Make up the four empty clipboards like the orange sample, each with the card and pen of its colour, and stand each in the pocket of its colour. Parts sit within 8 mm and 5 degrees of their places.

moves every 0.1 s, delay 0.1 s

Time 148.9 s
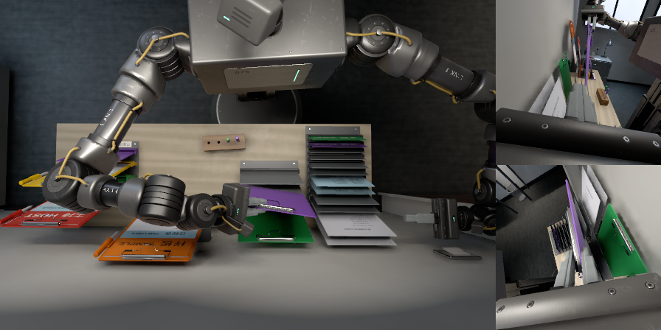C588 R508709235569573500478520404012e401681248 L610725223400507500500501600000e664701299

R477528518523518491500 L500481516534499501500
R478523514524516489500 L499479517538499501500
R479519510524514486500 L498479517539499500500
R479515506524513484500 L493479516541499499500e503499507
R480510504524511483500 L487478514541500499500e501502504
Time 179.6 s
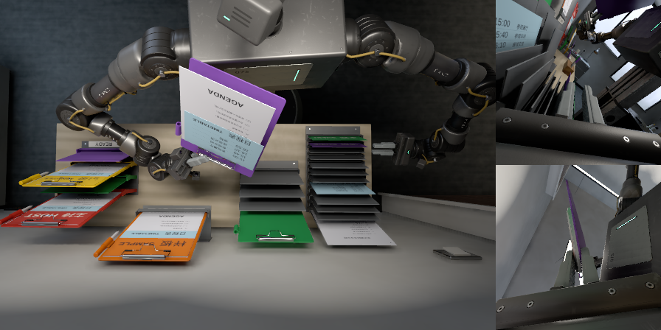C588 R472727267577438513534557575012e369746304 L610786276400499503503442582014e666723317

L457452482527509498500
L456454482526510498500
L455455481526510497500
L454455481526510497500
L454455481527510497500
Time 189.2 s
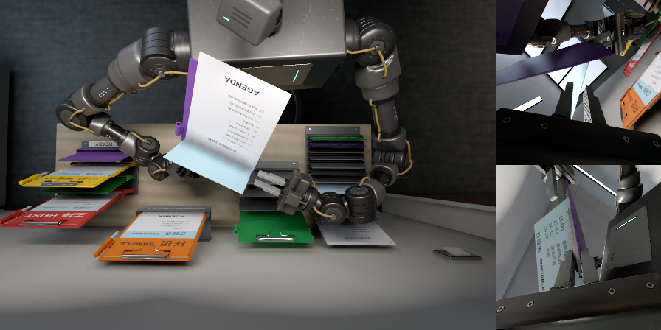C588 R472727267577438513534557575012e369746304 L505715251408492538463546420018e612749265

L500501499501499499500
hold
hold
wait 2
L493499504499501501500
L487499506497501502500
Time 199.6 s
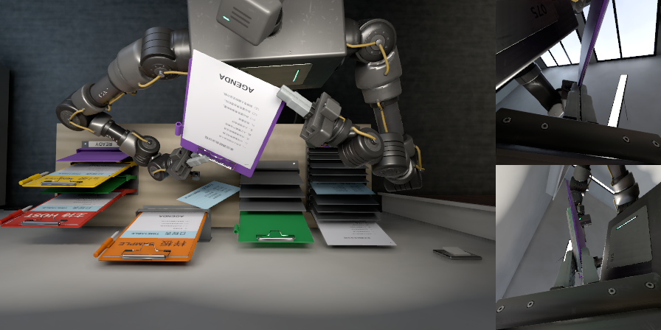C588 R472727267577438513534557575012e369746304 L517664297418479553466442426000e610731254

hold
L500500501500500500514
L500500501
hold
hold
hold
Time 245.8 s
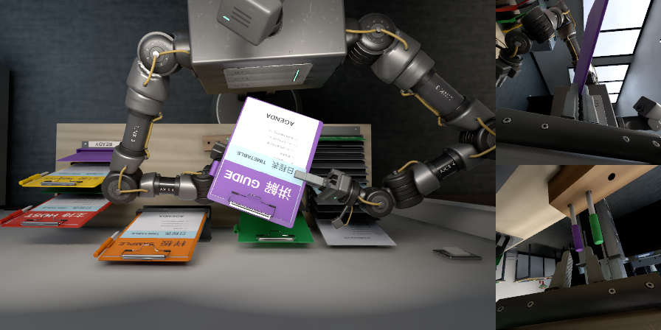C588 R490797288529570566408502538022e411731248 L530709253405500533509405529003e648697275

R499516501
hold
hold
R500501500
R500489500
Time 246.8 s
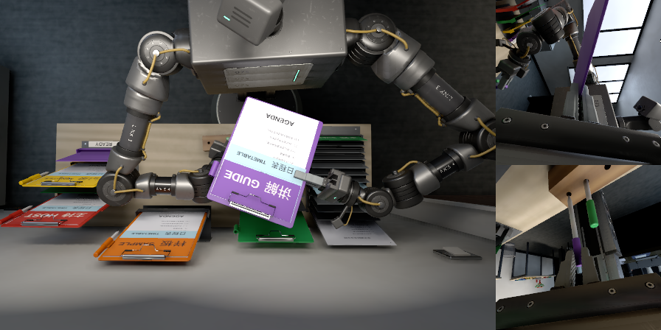C588 R488780289531568566408503539011e407724247 L528711254405501532510406532003e647697274

R471469509513512494500 L466517505489498504500
R458475512517517492500e426494550 L460519506487498504500
R450479514521521491500 L457521507486498504500
R448479514522522490500 L458521508485498505500
R448479514522522490500 L460521508485498505500e470516477
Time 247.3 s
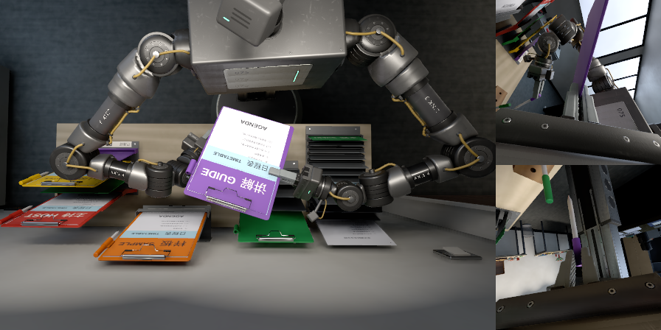C588 R469769294557544569423500564011e373720273 L510720256404502528514416553003e636703263

R448479512522522490500 L461521507486498505500e467514477
R448479510521523491500 L461521506486497505500
R446478508521524491500 L460521506486497505500
R444474506520525493500 L460521506486498504500
R444470503519525495500 L460520507486498504500
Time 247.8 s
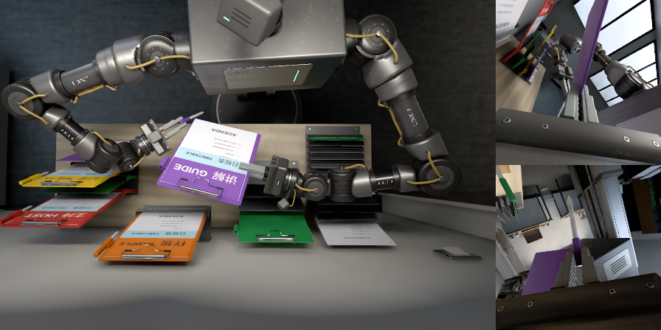C588 R442758299587510549454482587011e354706313 L489731259403502524516433573003e618712253

R445465497516525499500 L460520507485498505500
R447461492513526502500e500457572 L460521506485497505500e460524490
R453458485508525508500 L461520506486497505500e460522492
R458455480505523513500 L461521506486497504500
R462451475502521518500 L460521507485498504500
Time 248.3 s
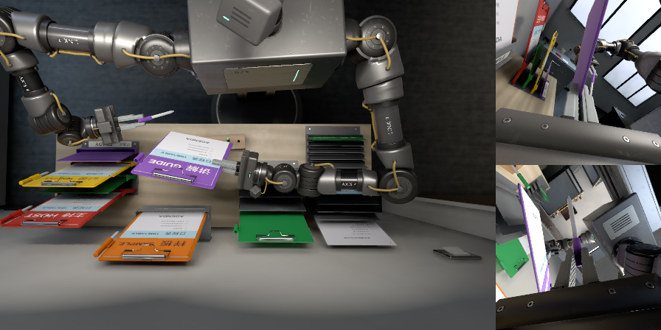C588 R414735293599516506500463593011e354686348 L467743263402501518516458589003e598723248

R466450472500519520500 L461519506486498505500
R467451470500517522500 L467516504488498505500
R466451469501515523500 L476513503491498503500
R464450469502514523500 L487507501495499502500
R464452471503512523500
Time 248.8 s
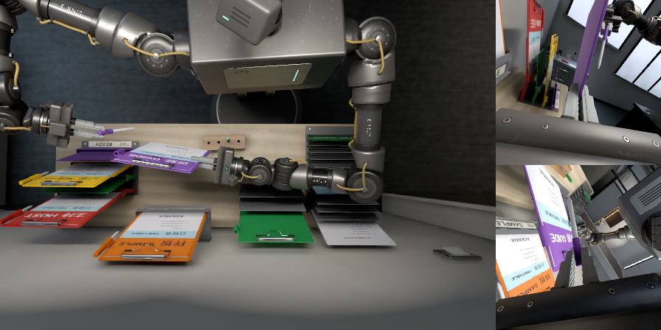C588 R398713280585549483536468588011e361673360 L454750265401500515515474595003e583732248

R465454474504509522500
R469459475505507520500
R482471477504505515500 L501499500
R493482479503503511500
R506495484501502506500
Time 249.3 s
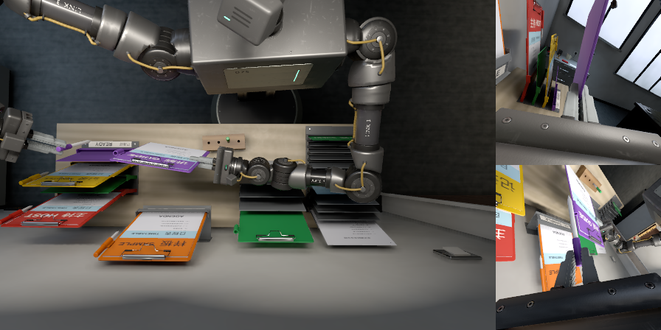C588 R386695267563575479555476580011e369647348 L454750265401499516515474595003e583732248

R513503488
R511505494
hold
hold
hold
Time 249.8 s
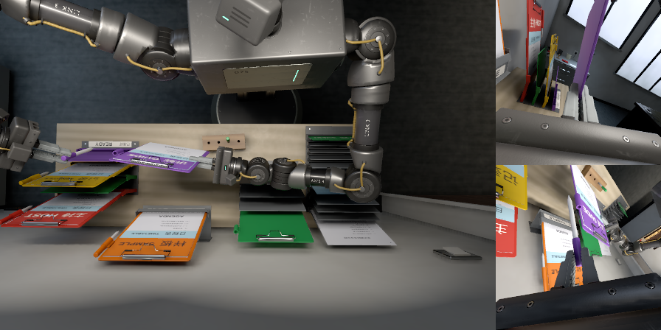C588 R389697265562575478556477580011e367649346 L454750265401500516515474595003e583732248

R513501497
R525503494
R532504491e491515496
R530504492500499499500
R522506495
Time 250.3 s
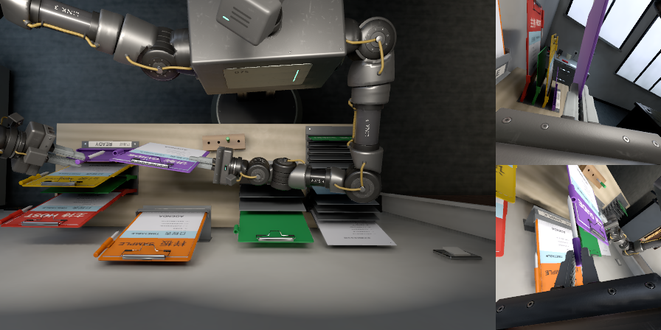C588 R401699261563575479555477580011e364654345 L454750265401500516515474595003e583732248

R513509499
R506512502
R502514504
R501517505
R501521506
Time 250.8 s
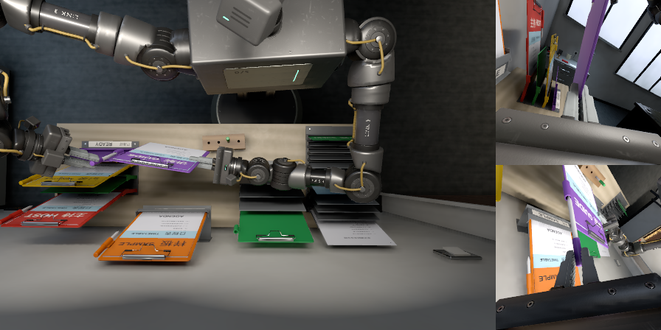C588 R403706262563575479555477580011e361660345 L454750265401500516515474595003e583732248

R502531509
R502538511
R502537510
R501530508
R502521506
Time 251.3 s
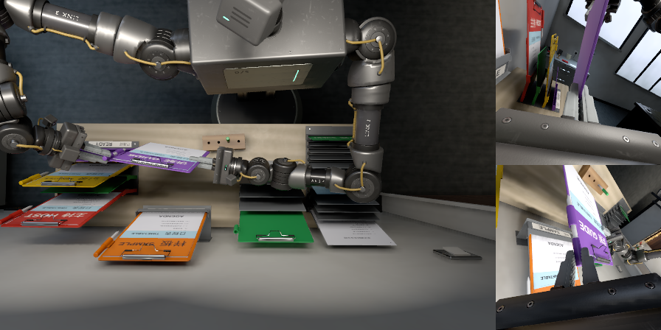C588 R404721266563575479555477580011e359668348 L454750265401500516515474595003e583732248

R502514504
R502507503
hold
hold
hold
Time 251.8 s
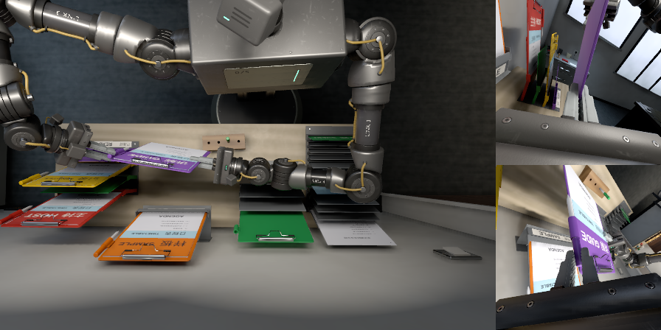C588 R404725268563574479555477580011e359669350 L454750265401500516515474595003e583731248

hold
R501501500500500501512
hold
hold
R500500500500500500500
R501499500501498502500
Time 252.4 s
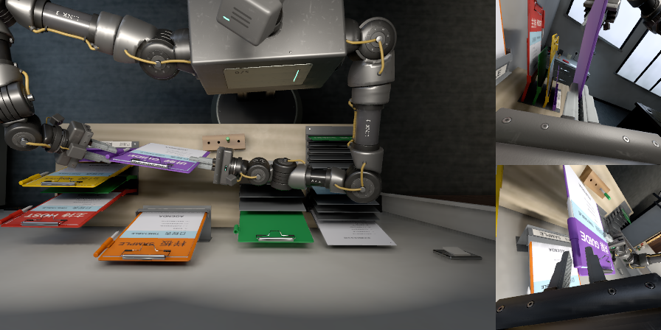C588 R404725267563575478555477580023e359669350 L454749265401499516516474595004e583732248

R503499500503493506500
R504499499505488510500
R505499498506485513500
R506499498506483514500e504480456
R506499499507482515500
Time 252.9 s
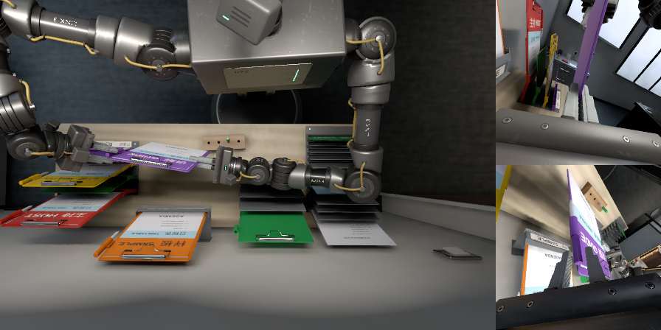C588 R406725267552586496542478588023e359663334 L454750265401500515515474595004e583732248

R506498500507481516500
R506498500507481516500
R507498499507481518500
R506499498507482520500e541456454
R504500498506486519500e537466461
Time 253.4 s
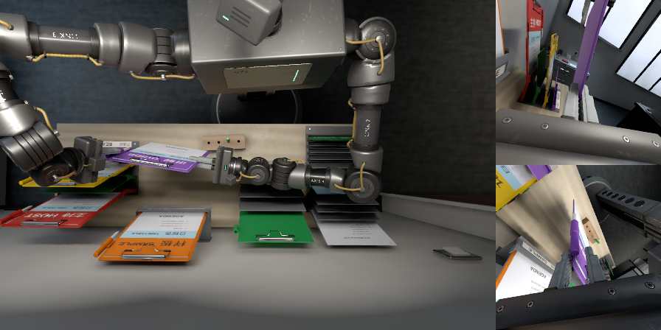C588 R408724266520596521518476595023e374639312 L454750265401500516515474595003e583732248

R501500498504492515489
R499500499502497509500
hold
hold
R499500501
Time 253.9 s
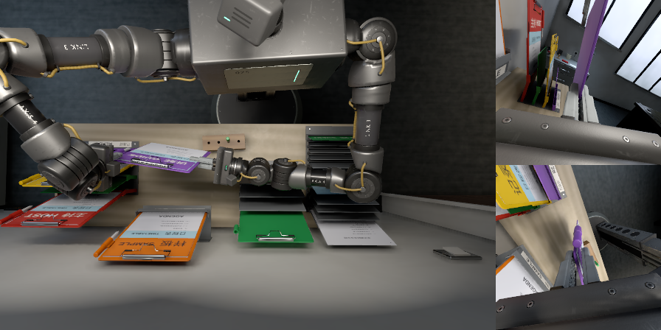C588 R409724266505597526515474595012e383633304 L454750265401500516515474595003e583732248

R498500500
R497500500
R495500500
R494500500
hold
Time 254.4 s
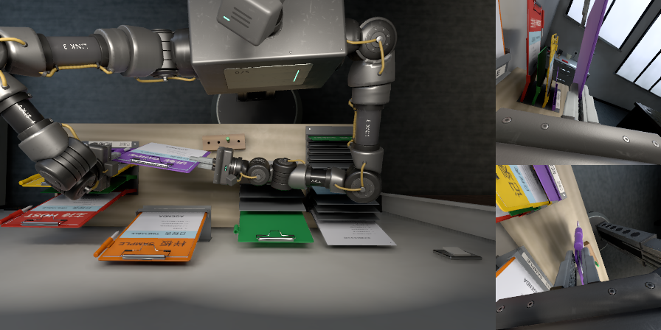C588 R407725266505597526515474595012e382633304 L454750265401500516515474595003e583732248

R498500500500500500488
hold
hold
hold
hold
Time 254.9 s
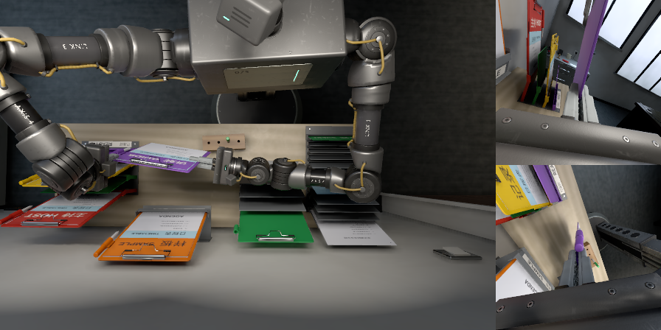C588 R406725266505596526514473595003e382633304 L454750265401500516515474595003e583732248

hold
L501499501500500502519
hold
hold
hold
R497498501 L505500499
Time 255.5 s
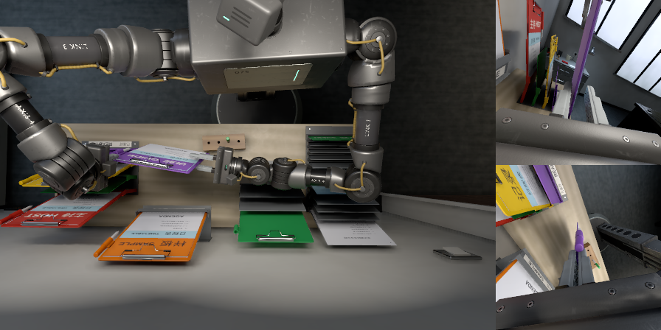C588 R406725266504597526515474595003e382633304 L454749265401498516515475595022e583732249

R486499502 L517500497
R477499501499498498500 L531500495500500500497e529493501
R477499496497495497500 L542502493500498500500e540492503
R479499491495493496500 L547502491500497500500
R477499487495492496500 L549503490500496499500
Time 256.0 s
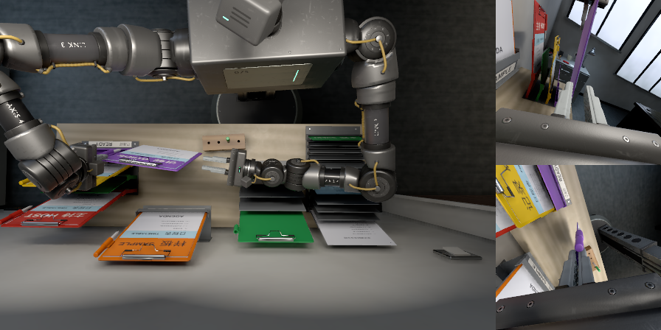C588 R396725264505597522509477597003e379635308 L469750262401499513513474596019e598730250

R468499487496493496500 L548502489500495499500
R455500489498495497500 L548503489501495500500
R445501492499497499500 L547504489501495500500
R441502495 L547504489500495500500e542491519
R442503497499499501500 L548504489500494499500
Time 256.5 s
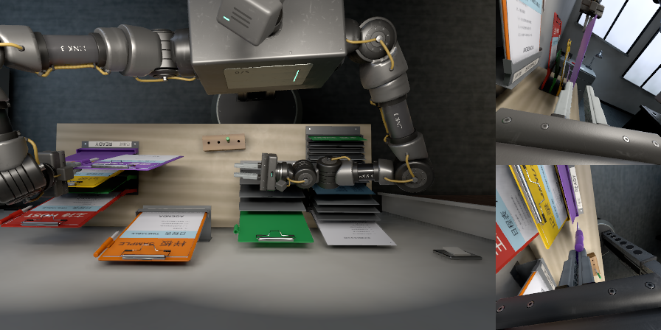C588 R373725259507598519500481598003e378637306 L494752256400500504504474596019e621727258

R445506500500499502500 L547503488500494499500
R446509501500500503500 L548504489500495500500
R450513502 L547503489500495500500
R453518503 L548504488500495500500e534489527
R457525504500501499500 L548504488500494499500e532487527
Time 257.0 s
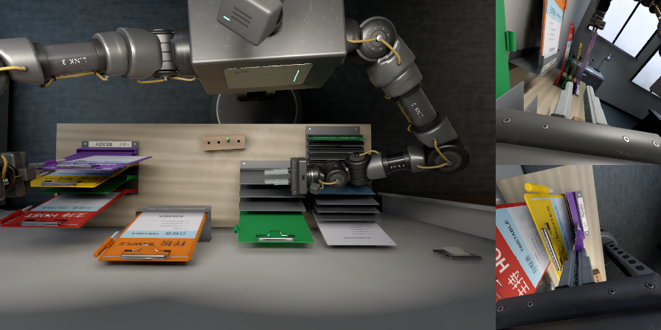C588 R345732260504598519500481598003e375643300 L520754250400501493493474596019e641722271

R462530505500501497500 L548504488500494499500
R466535505500501496500 L548503489500495500500
R469535505500501496500 L548503489500495500500
R473532505500501496500 L548504488500494500500
R478525504500501497500 L547504488500494499500e519490527
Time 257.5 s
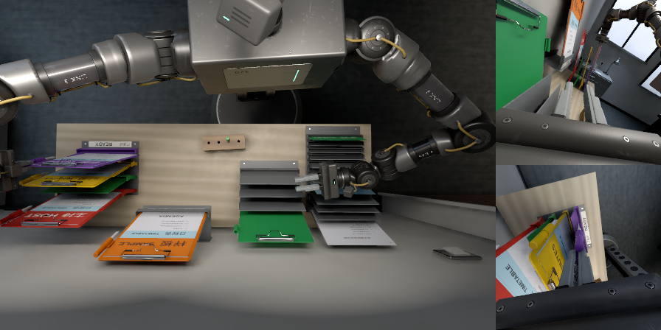C588 R330748263510598520501480598003e370658291 L542755244401502484484474595019e655717287

R482518503 L548504489500495499500e517488525
R485513503 L549503489500495500500
R486509503 L548504489500495500500
R487507502 L548504488500494500500
R487507502 L549504488500494499500
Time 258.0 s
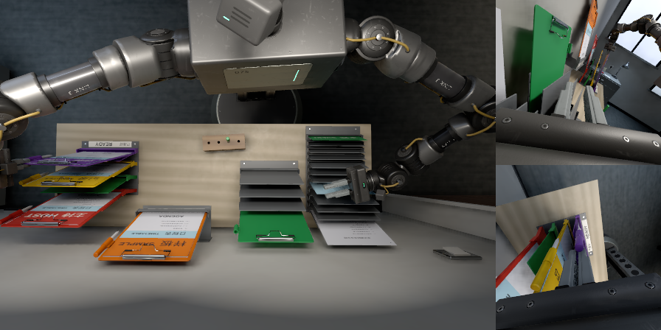C588 R321755264511597520501480598003e368667287 L566757238403503475475474593019e662713299

R491506502499500501500 L548504488500494499500
R499505502499500503500 L547503489500495500500
R509503502499500504500 L548504489500495500500
R514502502499499506500 L549504488500495500500
R517501501499499506500 L547505486500495500500
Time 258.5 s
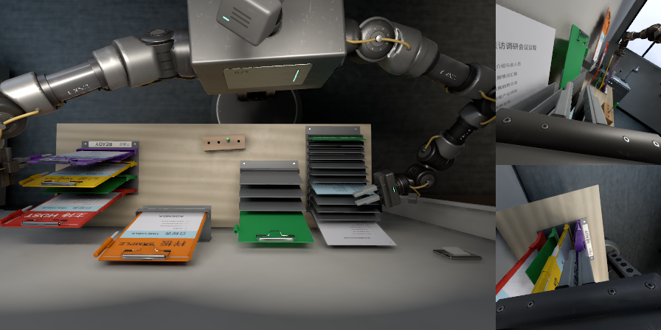C588 R323758265504598520501480598003e366666291 L593760231406503465466474590019e666713308

R517503501499499504500 L546506484500495500500e499505500
R515503501499500503500 L544509480500496500500
R510502501 L540512476
L533515470500500500500
L521519465500503501500
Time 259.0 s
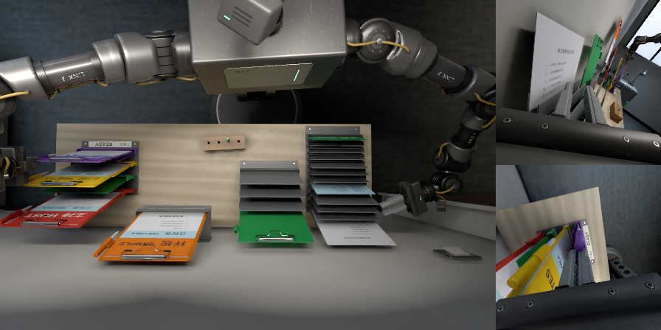C588 R328758266497598520501480598003e365662297 L613765220407504462463474589019e663720304

L511520463500505502500
L505520468500505502500
L503514477
L500507488500501501500
hold
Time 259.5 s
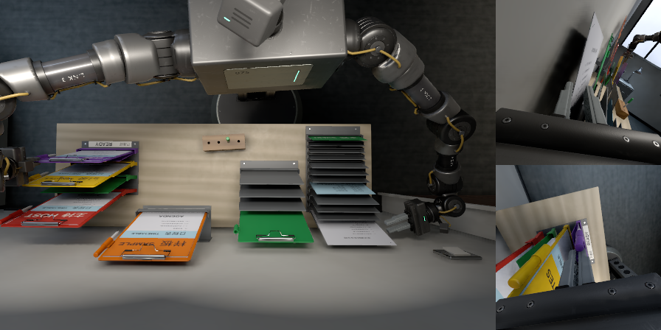C588 R328759265497598520501480598003e365662297 L616772208405502468469473591019e649738290

hold
hold
hold
hold
hold
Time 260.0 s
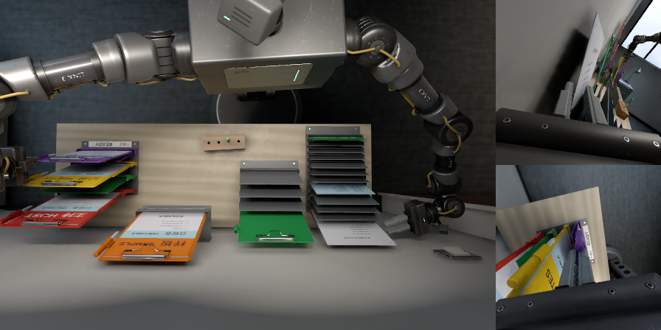C588 R328758266497598520501480598003e365662297 L616772208405501468469473591019e649739290

L499500500
hold
L499500499
hold
hold
R501502500499501497510
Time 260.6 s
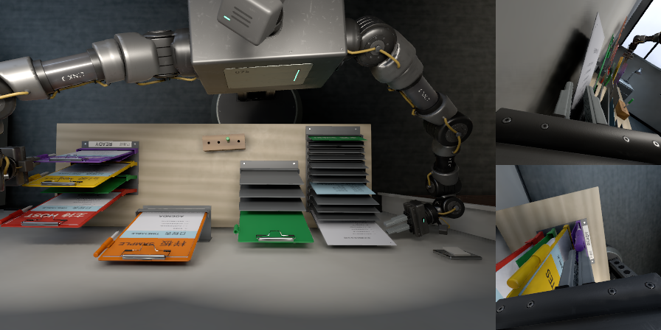C588 R328758266498598520501480598003e365662297 L616772208405501468469473591019e648739290

R501502501499501497509
hold
hold
R500500500500500499500
R499498497502500500500
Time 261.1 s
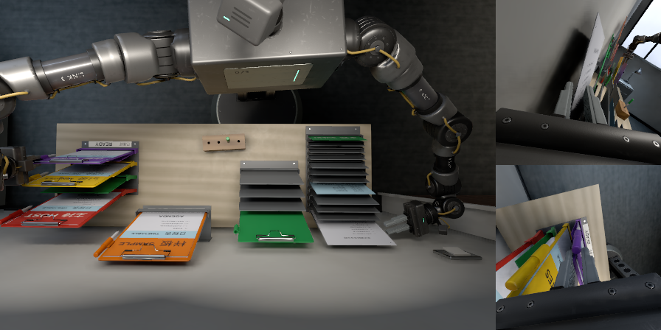C588 R328759266500598519501481598012e365662297 L615772208405501468469473591019e648739290

R500497492504500500500
R500496489505500500500 L500500500
R501497489504500500500
R502497492503500500500
R503497497501500500505
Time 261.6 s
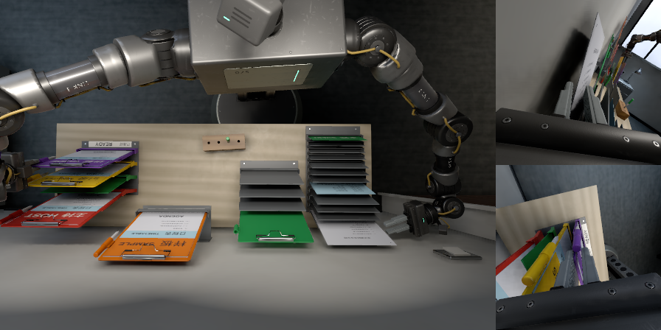C588 R328758261500597526501474597012e369663287 L615772208405501468469473591019e648739290

R504494498
R505491498
R508484494
R511478491500499499500
R514479492497496497500
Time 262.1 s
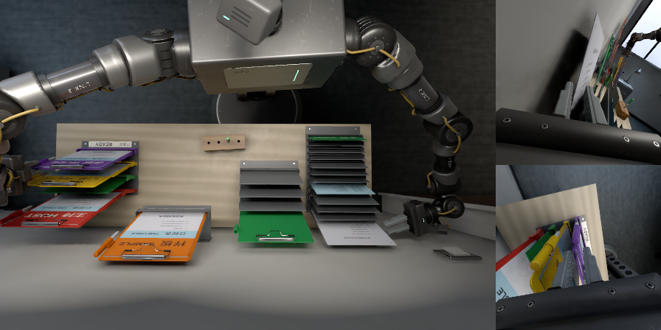C588 R331752259500597526500474597017e372659286 L615772208405501468469473591019e648739290

R515486497493493495500
R518491502487487492500
R521493505482482489500
R527493504477477486500e481493566
R532493504474473483500e488492564
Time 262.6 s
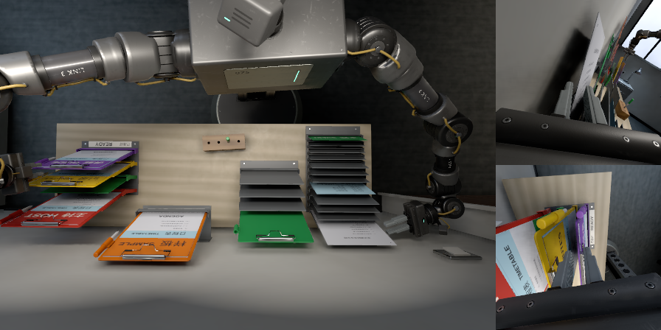C588 R340747259509599507478495597017e366653309 L615772208405501468469473591019e648739290

R539490503471470481500e494493562
R547486504467467478500e492505563
R553482504463466476500e489520562
R558478502461467474500
R561474500462469473500e487538541
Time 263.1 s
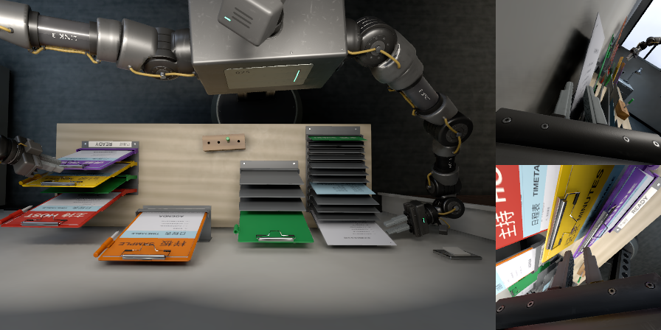C588 R365739261555577467442563551017e361658339 L616772208405501468469473591019e648739290

R564471498463471472500e486545529
R565470497465474472500e486550518
R567468495467476473500e486556507
R567470495469478474500e488555495
R567473494470480476500
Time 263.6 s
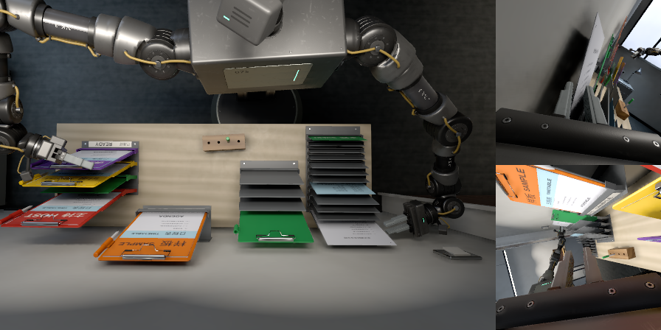C588 R399724259593521471473594480017e355683346 L615772208405501468469473591019e648739290

R569478492471481478500
R570483489473483480500
R571491487475486484500
R571498486477489489500
R570503484477492497500
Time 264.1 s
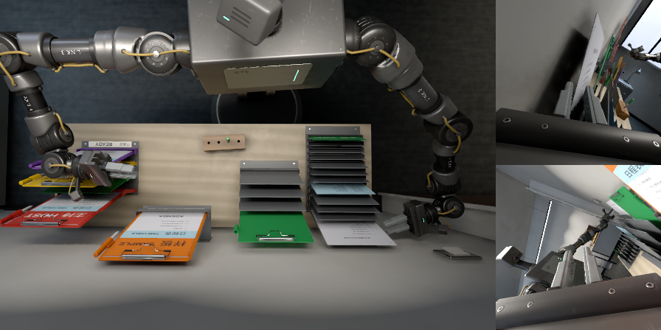C588 R430717254599485496509579439017e352700321 L615772208405501468469473591019e649739290

R570505481475495505500
R568505477471497513511e513506445
R567504474468499521500e517495444
R564503473466501526500e520485446
R561503473465503529500e523476445
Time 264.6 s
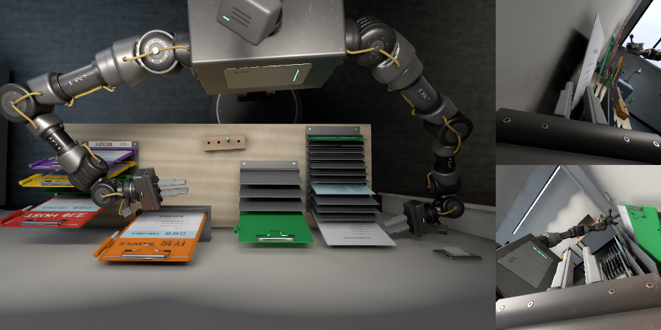C588 R465719243600504508506543410028e360702292 L615772208405501468469473591019e648739290

R556502474465504531500
R553501474464505532500
R551500474465506532500
R550500474466506531500
R547503473469505528500e566448449
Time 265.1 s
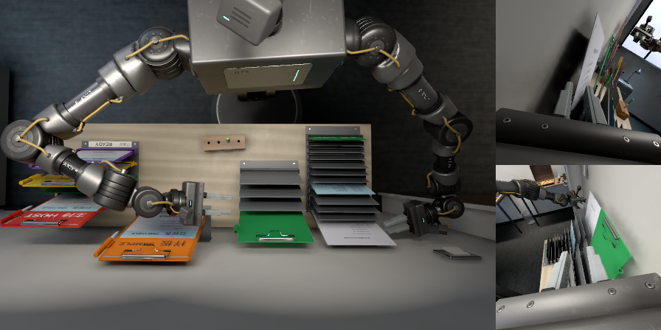C588 R496719229581555482494477403028e380683263 L615772208405501468469473591019e648739290

R541508471473505523500
R534515469480504517500
R527522468488503510500
R519525469495502505500
R512524473
